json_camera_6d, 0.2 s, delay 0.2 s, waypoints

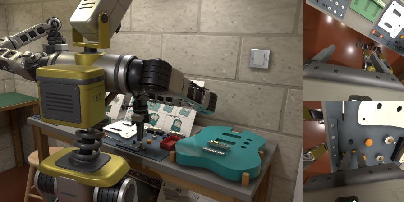R -52 165 1185, -1 97 26, 27 -25 93, 19. L -450 -149 1236, -1 97 26, 93 10 -34, 110. Base. Camera 503, 1 -97 -26
{"right": {"position": [-0.052, 0.165, 1.185], "rotation": [-0.964, -0.080, 0.254, 0.266, -0.246, 0.932], "gripper": 0.019}, "left": {"position": [-0.450, -0.149, 1.236], "rotation": [0.356, -0.236, 0.904, 0.934, 0.104, -0.341], "gripper": 0.110}, "base": [0.000, 0.000, 0.000]}

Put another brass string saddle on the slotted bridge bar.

{"right": {"position": [-0.052, 0.185, 1.191], "rotation": [-0.965, -0.081, 0.250, 0.262, -0.248, 0.933], "gripper": 0.019}, "left": {"position": [-0.450, -0.149, 1.236], "rotation": [0.356, -0.236, 0.904, 0.934, 0.104, -0.341], "gripper": 0.110}, "base": [0.000, 0.000, 0.000]}
